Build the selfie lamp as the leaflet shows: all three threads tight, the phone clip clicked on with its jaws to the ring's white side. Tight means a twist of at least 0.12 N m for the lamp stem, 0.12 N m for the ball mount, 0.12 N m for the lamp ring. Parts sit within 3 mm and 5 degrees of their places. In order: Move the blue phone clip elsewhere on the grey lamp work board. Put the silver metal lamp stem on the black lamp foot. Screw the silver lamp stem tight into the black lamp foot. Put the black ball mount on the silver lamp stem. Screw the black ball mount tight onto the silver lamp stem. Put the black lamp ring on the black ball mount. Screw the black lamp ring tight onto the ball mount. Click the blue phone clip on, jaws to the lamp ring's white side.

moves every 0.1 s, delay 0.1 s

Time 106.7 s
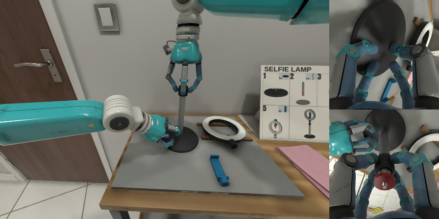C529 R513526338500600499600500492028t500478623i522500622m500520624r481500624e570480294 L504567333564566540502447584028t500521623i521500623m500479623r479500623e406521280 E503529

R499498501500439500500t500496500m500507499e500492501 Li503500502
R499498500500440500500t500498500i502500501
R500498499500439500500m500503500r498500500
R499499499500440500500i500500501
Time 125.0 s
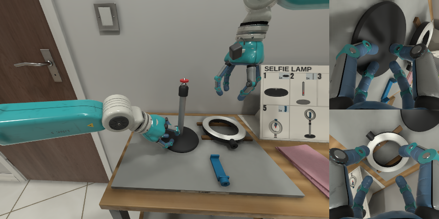C529 R549528331500600500488500599060t500463623i536500623m500537623r464500623e604476285 L504567333564566540502447585028t500521623i521500623m500479623r479500623e406520280 E503529

R517541498500459500500 L499507499m500485505
R516538497500468500500
R513528497500478500500 L499506499
R507514498500489500500
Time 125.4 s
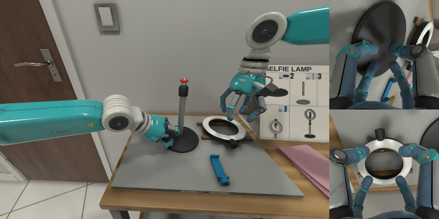C529 R556545330500600500438500578060t500463623i536500623m500537623r464500623e608484281 L504567333564566540502447585028t500521623i521500623m500479623r479500623e406520280 E503529

hold
R500499500 Li507500503
hold
R500502501
R499512501
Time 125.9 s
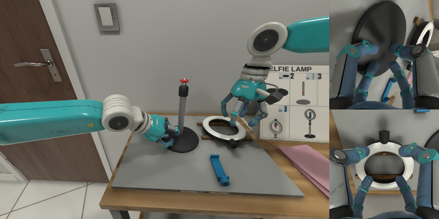C529 R557548329500600500433500575060t500463623i536500623m500537623r464500623e610486280 L504567333564566540502447585028t500521623i521500623m500479623r479500623e406520280 E503529

R499522501
R500529502500499500500 Lm500484504
R500532502
R501530501
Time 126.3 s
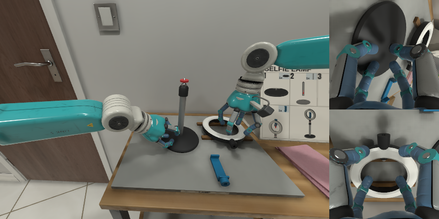C529 R557558330500600500433500574060t500463623i536500623m500537623r464500623e608491280 L504567333564566540502447585028t500521623i521500623m500479623r479500623e406520280 E503529

R501525501 Li507500502
R500519501
R500513500
R500506500
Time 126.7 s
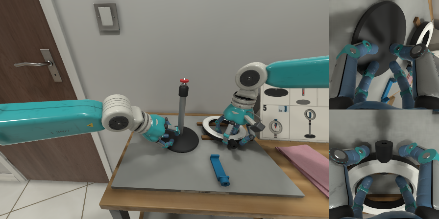C529 R557569331500600500433500574060t500464623i536500623m500537623r464500623e605497279 L504567333564566540502447585028t500521623i521500623m500479623r479500623e406520280 E503529

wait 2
Rt500502500i498500500m500498500r501500500
Rt500505500i495500500m500495500r504500500
Rt500505500i495500500
Rt500505500i495500500m500495500r504500500
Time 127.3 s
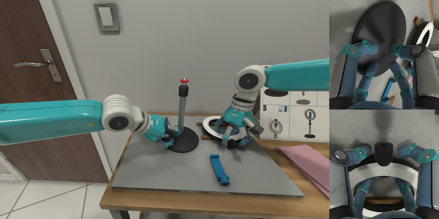C529 R557570330500600500433500574056t500465623i535500623m500535623r465500623e605498279 L504567333564566540502447585028t500521623i521500623m500479623r479500623e406520280 E503529

Rt500505500i495500500m500495500r504500500
Rt500505500i495500500m500495500r504500500 Lm500484503
Rt500505500i495500500m500495500r504500500
Rt500505500i495500500m500495500r504500500
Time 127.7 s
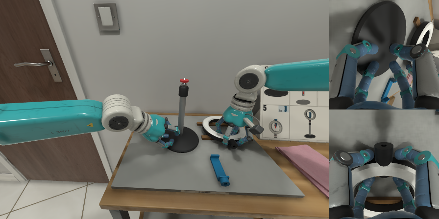C529 R557570330500600500433500574044t500472623i529500623m500529623r470500623e605498279 L504567333564566540502447585028t500521623i521500623m500479623r479500623e406520280 E503529

Rt500501500i495500500m500495500r504500501
Rt500499500i495500500m500495500r504500501 Lm500484504
Ri500500499m500499500r504500500
Rr506500500
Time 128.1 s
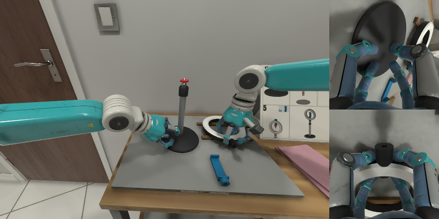C529 R557570330500600500433500574037t500474623i525500624m500525624r474500623e605498279 L504567333564566540502447585028t500521623i521500623m500479623r479500623e406521280 E503529

Rr504500500
Rt500506498i490500497m500491497r508500497 Li506500502
R500499500t500512495i481500493m500482492r516500492
Rt500517492i474500488m500476488r523500487
R500489500t500516493m500479489r521500489
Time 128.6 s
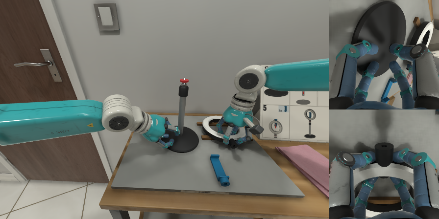C529 R557570331500600500433500574032t500476622i524500623m500521622r479500622e605498279 L504567333564566540502447585028t500521623i521500623m500479623r479500623e406521280 E503529

R499474500i476500489m500480490
R495459500505497503500
R491452499510494508500
R490449498515490512500
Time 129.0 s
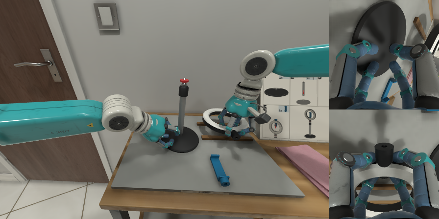C529 R556558330497600504431494572031t500476622i524500622m500521622r479500622e608493279 L504567333564566540502447585028t500521623i521500623m500479623r479500623e406521280 E503529

R490450499518488515500e531482481
R491454499521487515500
R491460499522487515500 Lm500484505
R489463498523487514500
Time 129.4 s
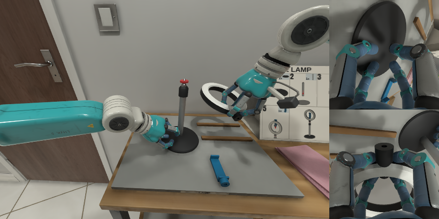C529 R551538330474592529424462553031t500476622i524500623m500521622r479500622e620487271 L504568333564566540502447585028t500521623i521500623m500479623r479500623e406521280 E503529

R488465498524489513500r519499491
R488466497525489512500
R488467498525490512500
R487467500526491511500
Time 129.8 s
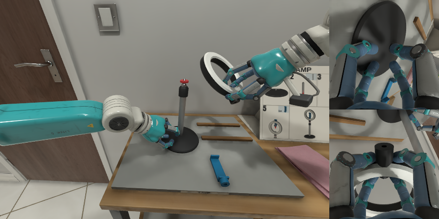C529 R546525330454573550427437525031t500476622i524500623m500521622r480500622e629486261 L504568333564566540502447585028t500521623i521500623m500479623r479500623e406521280 E503529

R485468500527492510500
R480468500527493510500
R475469501527495510500i476499488r518499491
R467475501527496509500
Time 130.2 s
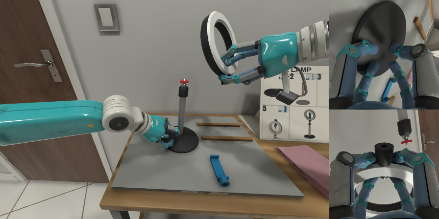C529 R537509330436538567438423484031t500476622i524500623m500520622r480500622e632493255 L504568333564566540502447585028t500521623i521500623m500479623r479500623e406521280 E503529

R459483501527497508500 Lm500484504
R458494505523499507500
R463504510517500505500
R472509513509500502500i475499488r518499492
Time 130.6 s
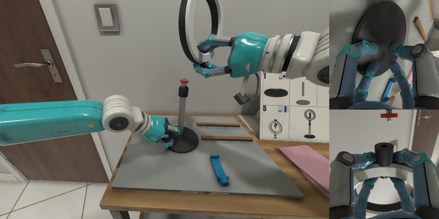C529 R520503332431505572447428455031t500476622i524500623m500520622r480500622e618516255 L504568333564566540502447585028t500521623i521500623m500479623r479500623e406521280 E503529

R481509514i475499488r518499492 Li505500502
R490505510i475499488r518499492
Ri475499488r518498491
Ri475498488r518498491
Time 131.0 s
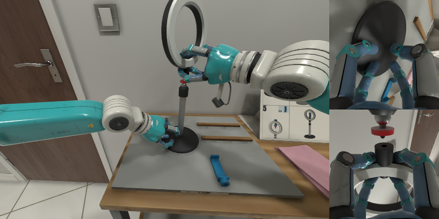C529 R513507337431501572448430451031t500476622i524500623m500520622r480500622e608523258 L504568333564566540502447585028t500521623i521500623m500479623r479500623e406521280 E503529

Ri475498487r518498491
Ri475498488m500481491r518498492
Ri475498488r518498492
R501500501501500501500i475498487r518498491
R501501502501500502500i475498487r518498491
R501503502501500503500i475498487r518498491
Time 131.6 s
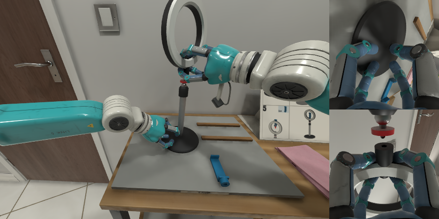C529 R513507337431500573448430451031t500476622i524500623m500520622r480500622e607524258 L504568333564566540502447585028t500521623i521500623m500479623r479500623e406521280 E503529

R500504502i475498487r517498491
R500505501i475498487r517498491
R500504501i475498487r517498491
R501503500i475498487r517498492
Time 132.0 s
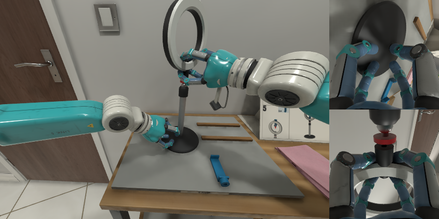C529 R513509338431498573450429450031t500476622i524500623m500520622r480500622e606526256 L504568333564566540502447585028t500521623i521500623m500479623r479500623e406521280 E503529

R501502501i475498487m501481491r517497492 Li504500502
R500499501i475497487m501481491r517497492
Ri475497487r517497492
Ri475497487m501481491r517497492
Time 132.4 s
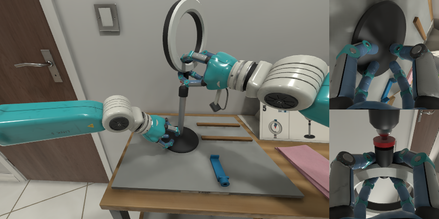C529 R514509337431497572450429450031t500476622i524500622m500520622r480500622e606526256 L504568333564566540502447585028t500521623i521500623m500479623r479500623e406521280 E503529

Ri475497487m501481491r517497492
Ri475497487m501481491r517497492
Ri475497487m501481491r517497492
Ri475497487m501481491r517497492
R499500501500504500500i475497487m501481491r517497492
R499500500500509500500i475497487m501481491r517497492
